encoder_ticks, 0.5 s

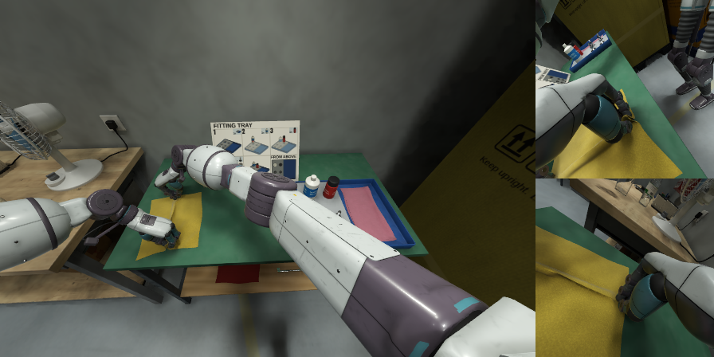R joints 80 -19 -74 32 85 -54 -51, 714 410 19, -1 1 -100, 1 100 1, 0, tips 22 44 151, 33 55 152, 8 53 150. L joints 70 77 -83 108 114 -50 -79, 481 359 20, 0 -1 -100, 0 100 -1, 0, tips 23 -43 151, 32 -66 152, 8 -57 152. Torso joints 524. Base. Head -3 46. Camera 161 -4 680, 70 -3 -72, -5 -100 0
2955,1832,1202,2416,3015,1432,1472,0,22,44,151,33,55,152,8,53,150,2845,2925,1099,3273,3342,1476,1149,0,23,-43,151,32,-66,152,8,-57,152,524,0,0,2048,2017,2569

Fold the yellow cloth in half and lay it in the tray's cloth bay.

3009,1881,1116,2507,3088,1444,1540,0,24,56,147,30,49,149,8,51,148,2868,2956,1116,3293,3359,1440,1155,0,23,-58,146,32,-63,151,7,-50,148,523,0,0,2048,2016,2569
